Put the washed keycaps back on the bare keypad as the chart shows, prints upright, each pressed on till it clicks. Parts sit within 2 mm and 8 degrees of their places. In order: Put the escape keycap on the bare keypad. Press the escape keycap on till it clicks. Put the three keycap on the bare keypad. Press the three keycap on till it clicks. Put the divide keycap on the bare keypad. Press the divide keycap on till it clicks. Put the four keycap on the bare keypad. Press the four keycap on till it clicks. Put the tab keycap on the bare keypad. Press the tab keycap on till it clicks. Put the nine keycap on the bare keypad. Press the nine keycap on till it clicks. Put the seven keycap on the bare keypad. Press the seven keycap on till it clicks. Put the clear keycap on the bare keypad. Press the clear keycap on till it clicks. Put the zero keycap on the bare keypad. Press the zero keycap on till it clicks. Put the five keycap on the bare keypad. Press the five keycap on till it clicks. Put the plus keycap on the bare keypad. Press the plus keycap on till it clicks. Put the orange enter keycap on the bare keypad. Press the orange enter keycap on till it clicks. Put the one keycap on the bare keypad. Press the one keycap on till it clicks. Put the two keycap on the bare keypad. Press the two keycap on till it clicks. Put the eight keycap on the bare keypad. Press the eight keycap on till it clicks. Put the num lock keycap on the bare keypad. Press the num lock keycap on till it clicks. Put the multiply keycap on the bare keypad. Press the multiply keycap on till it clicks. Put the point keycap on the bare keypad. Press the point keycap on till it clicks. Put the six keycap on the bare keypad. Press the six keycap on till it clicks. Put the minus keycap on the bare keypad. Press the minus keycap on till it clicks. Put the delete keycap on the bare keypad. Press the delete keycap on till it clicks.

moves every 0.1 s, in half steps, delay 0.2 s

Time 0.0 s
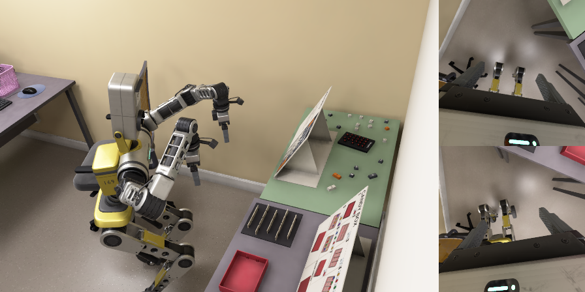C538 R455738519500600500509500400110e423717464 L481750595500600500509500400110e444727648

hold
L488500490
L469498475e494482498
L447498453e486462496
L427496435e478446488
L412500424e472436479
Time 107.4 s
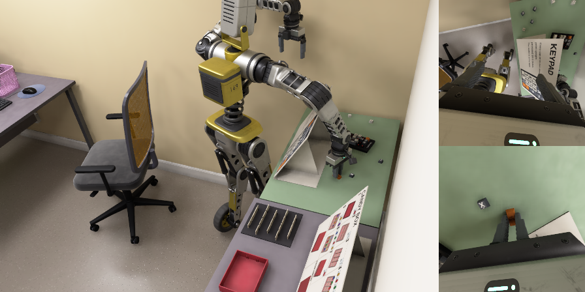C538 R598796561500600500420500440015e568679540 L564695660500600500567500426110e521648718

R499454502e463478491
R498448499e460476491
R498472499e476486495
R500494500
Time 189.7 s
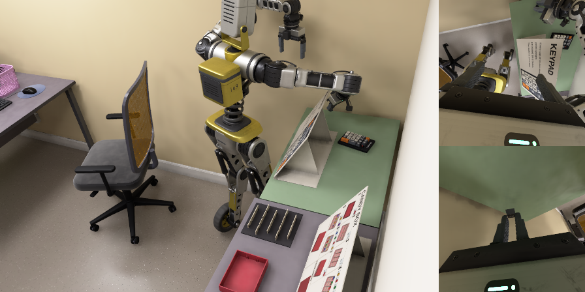C538 R616787680472584547414500449015e613704596 L564695660500600500567500426110e521648718

R531488443494540498500
R538488429494552498500e486464436
R542488420494562498500
R545490416493566500500
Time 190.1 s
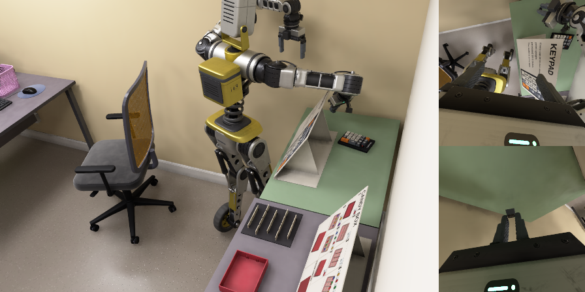C538 R620785674481585549407500464015e612700589 L564695660500600500567500426110e521648718

R542492417494570501500
R541496419496574502500
R540498420497576500500
R540498420497578500500
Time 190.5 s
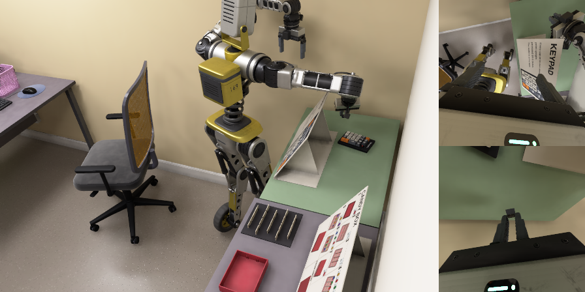C538 R629783656505588548401500511015e607694574 L564695660500600500567500426110e521648718

R538500422497580500500
R537502423500582500500
R533504423501584498500
R527504424501584498500
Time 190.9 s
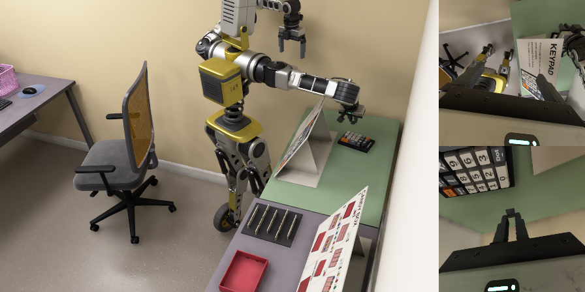C538 R637783639529589536422500563015e600694563 L564695660500600500567500426110e521648718

R522504425501586498500
R515504427501588496500
R502506428499588494500
R492506433499588494500
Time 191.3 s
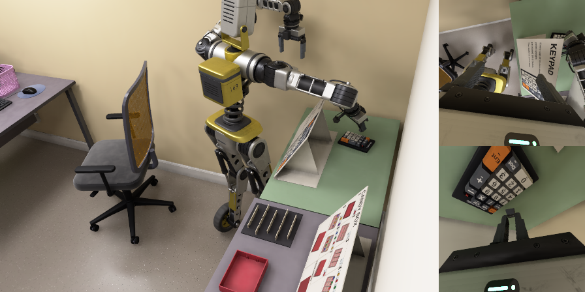C538 R643784623546588513472500596014e597694560 L564695660500600500567500426110e521648718

R481506440497584493500
R476504448497576493500
R478504462497558493500
R484504474498538496500
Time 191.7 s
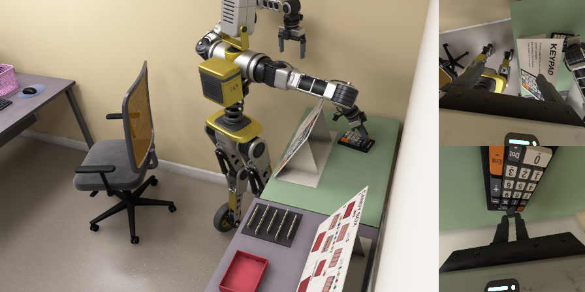C538 R642785609548586482535500594014e599696562 L564695660500600500567500426110e521648718

R492502487498520499500
hold
hold
hold
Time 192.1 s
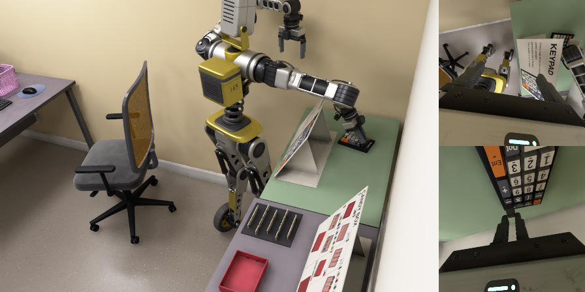C538 R638785602543584466562500578014e601697564 L564695660500600500567500426110e521648718

R502508501
R502516501
R500518500e509498511
R500514500e507498510
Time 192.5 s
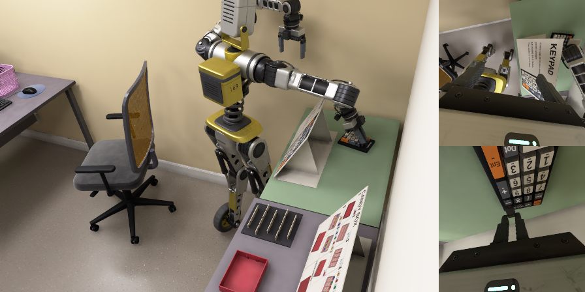C538 R639786603543584466562500578014e601697565 L564695660500600500567500426110e521648718

R502508501
R500506500500500500504
hold
hold
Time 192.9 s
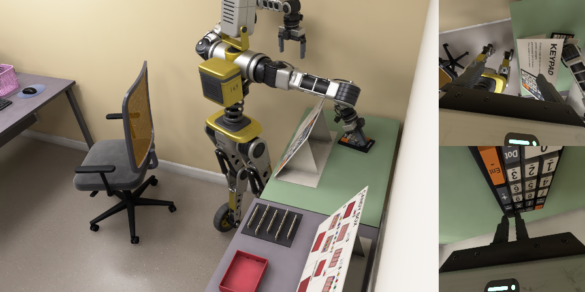C538 R639789603543584466562500578014e602698567 L564695660500600500567500426110e521648718

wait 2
R498492499
R498486499
R500488500
hold
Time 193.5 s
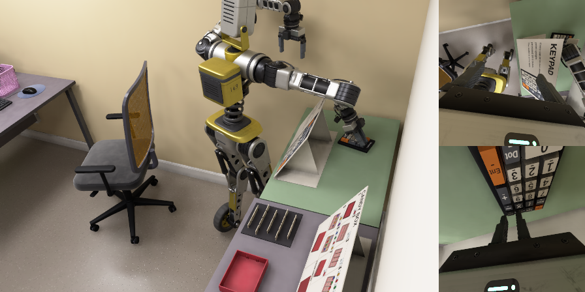C538 R639789603543584466562500578018e602697566 L564695660500600500567500426110e521648718

hold
hold
R500500500500500500481
hold
hold
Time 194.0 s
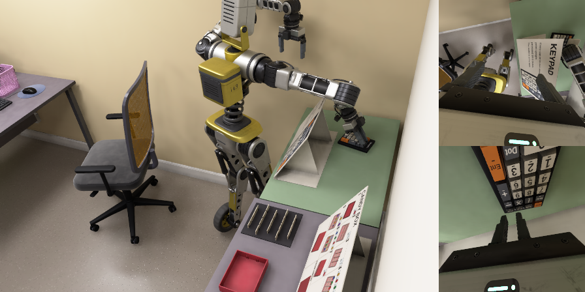C538 R639787603543584466562500578018e602697566 L564695660500600500567500426110e521648718

hold
R500508500
R501524498
R501528498
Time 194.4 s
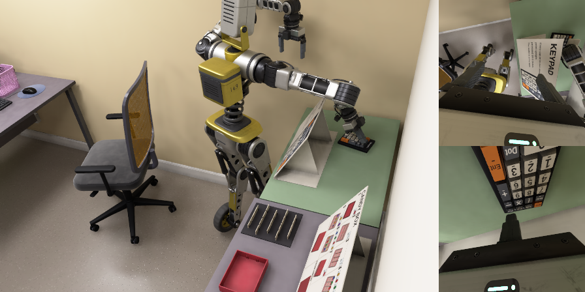C538 R639787603543584466562500578000e602697566 L564695660500600500567500426110e521648718

R500516500
hold
hold
hold
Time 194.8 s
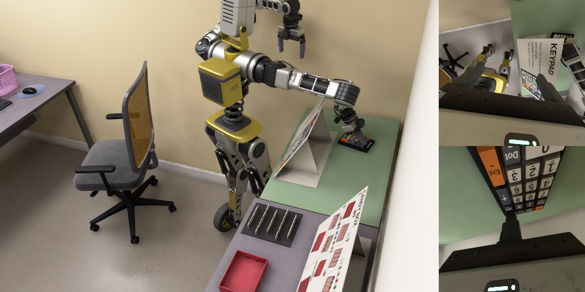C538 R639790603543583466562500578000e603698567 L564695660500600500567500426110e521648718

R500496500507500510500
R502478501514500518540
R504450505520504524540
R501430513522508528540
R500418517521510525540
